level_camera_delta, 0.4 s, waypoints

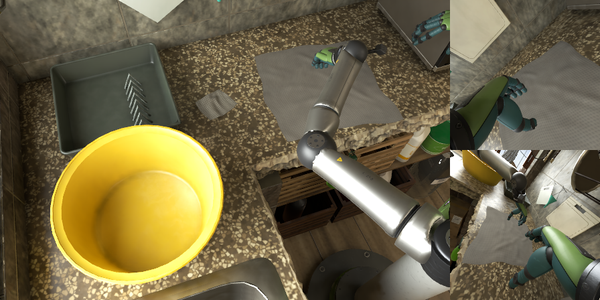R 630 841 880, -26 97 5, -96 -26 12, 96, tips 15 -12 123, 21 106 124, 4 106 125, -13 107 122, -28 104 102. L 340 964 883, 0 100 0, 23 0 -97, 65, tips 15 -7 124, 21 -87 126, 4 -87 125, -12 -88 122, -27 -90 109. Camera 1073, -1 86 52, 100 1 0

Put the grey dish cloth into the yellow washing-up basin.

R500500500t500500500 L504508505500502500501t500500500i500500500m500500500r500500500l500500500
